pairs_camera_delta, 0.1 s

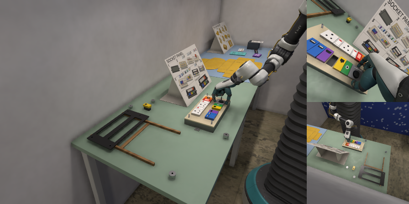R 370 -5 1099, 3 88 47, -84 -24 50, 31, tips 13 15 124, 14 77 125, 7 45 63, -10 43 56, -22 41 51. Base. Camera 599, -4 -87 -48

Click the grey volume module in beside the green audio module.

position x=+0 y=-9 z=-5 rotation rx=+0.0 ry=+0.0 rz=-0.1 grip=+7 thumb thumb_x=+2 thumb_y=-4 thumb_z=+0 index index_x=+0 index_y=+6 index_z=+0 middle middle_x=+0 middle_y=-1 middle_z=+6 ring ring_x=+0 ring_y=-1 ring_z=+6 little little_x=+0 little_y=-2 little_z=+5 | base forward=+0 left=+0 turn_left=+0.0
